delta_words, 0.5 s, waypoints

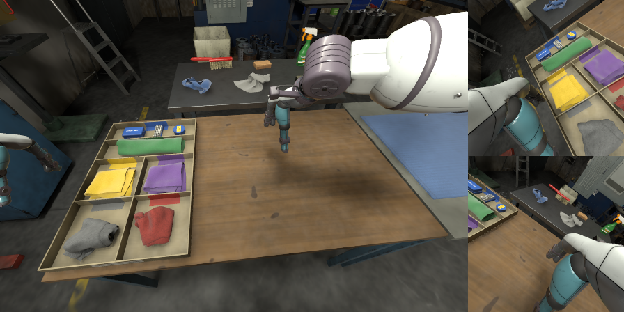R 135 388 416, 1 99 -14, -19 14 97, 119, tips 21 -14 152, 30 127 154, 5 130 155. L -538 401 248, 3 93 -37, 10 -37 -92, 119, tips 21 14 152, 30 -129 154, 5 -130 155. Base. Head -6 50. Camera 1411, 0 77 64, 100 0 0

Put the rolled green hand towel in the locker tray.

R right 0t500500500i500503499m500500500 L left 11 up 42 away 2 tipaway 3 close 1t500500500i500500500m500500500 B500500500
